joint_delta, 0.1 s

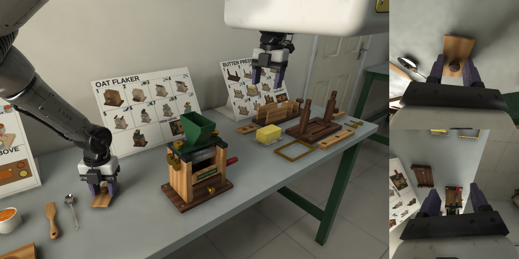R joints 55 60 -88 139 -123 84 -25, 299 -227 1139, 0 0 -100, -97 -26 0, 63. L joints 63 38 -128 81 -114 36 -153, 413 298 877, 0 0 -100, -59 -81 0, 41. Torso joints 703. Base. Camera -189 381 1349, 74 -50 -45, -56 -83 -1

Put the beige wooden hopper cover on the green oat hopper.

R500500500500500500500497 L500500500501499501501498 B500500500
